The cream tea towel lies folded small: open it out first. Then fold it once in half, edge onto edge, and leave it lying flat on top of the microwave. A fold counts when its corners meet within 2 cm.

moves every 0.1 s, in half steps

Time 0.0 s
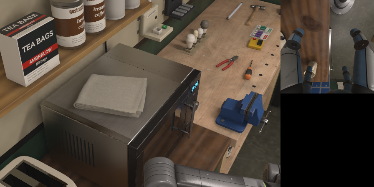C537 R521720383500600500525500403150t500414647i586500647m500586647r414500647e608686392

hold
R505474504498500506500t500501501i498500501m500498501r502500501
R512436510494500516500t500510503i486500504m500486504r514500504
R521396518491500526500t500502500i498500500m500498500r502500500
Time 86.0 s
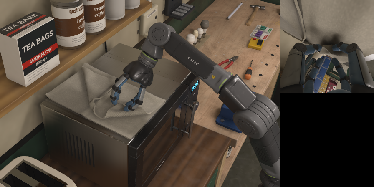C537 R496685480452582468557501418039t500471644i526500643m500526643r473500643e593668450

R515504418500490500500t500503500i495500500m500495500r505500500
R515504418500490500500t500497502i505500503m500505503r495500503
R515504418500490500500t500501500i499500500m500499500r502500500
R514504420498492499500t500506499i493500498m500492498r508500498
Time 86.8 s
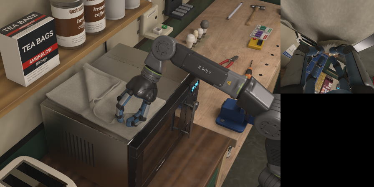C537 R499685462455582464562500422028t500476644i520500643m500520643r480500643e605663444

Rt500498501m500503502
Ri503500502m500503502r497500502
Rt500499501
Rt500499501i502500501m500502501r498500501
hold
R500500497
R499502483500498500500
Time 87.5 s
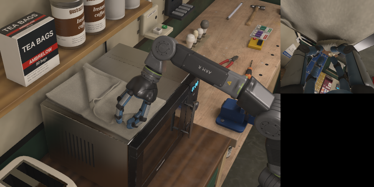C537 R499685461455582464562500422034t500474646i524500646m500524646r476500646e605663444

R499504467
R501506453500496500500
R503504447500496500500m500501500r499500500
R505494451t500499501i503500501m500503501r497500501
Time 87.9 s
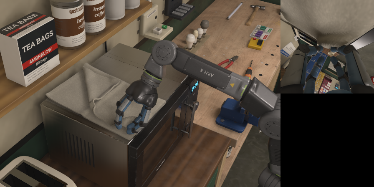C537 R499686455456582463564500423034t500474646i524500646m500524646r476500646e607662443

R506480460500500500500t500498501i504500501m500504501r496500501
R499462489500508500500t500492501i510500501m500510501r491500501
R492448522500516500500t500498500i503500500m500503500r497500500
R484450568500528500500t500495500i506500500m500506500r494500500
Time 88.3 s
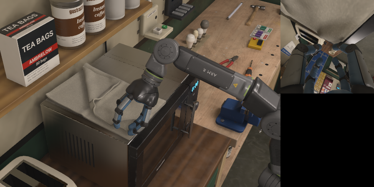C537 R499681453454582465561500421046t500469647i531500647m500531647r469500647e608662443

R478458605500538500500t500499500i502500500m500502500r498500500
R474468631500546500500t500493500i507500500m500507500r493500500
R470474641500550500500t500499500i502500500m500502500r498500500
R469476648500550500500t500494500i506500500m500506500r494500500
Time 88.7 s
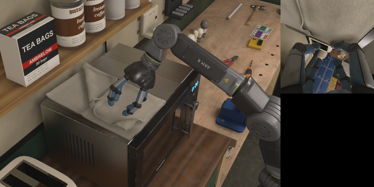C537 R495676472448582476541500409055t500464647i536500647m500535647r465500647e600664444

R472478642500548500500
R478484608500536500500
hold
hold
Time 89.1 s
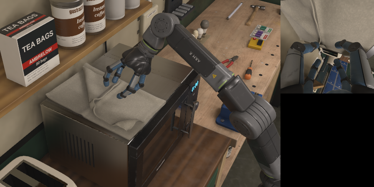C537 R492673488444582486525500403063t500460647i540499647m500540647r461500647e591669450

hold
hold
hold
R498502517506488505500
R497504531512474510500
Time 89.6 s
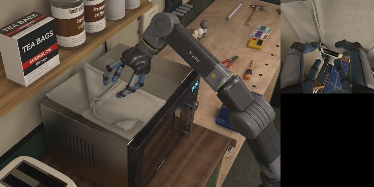C537 R492673488444582486524501403064t500460647i540500647m500540647r460500647e590669451

R496506547518462516500
R495506551520456517500
R495506554521454518500
R495506554521452518500t500501500i499501500m500499500r501500500
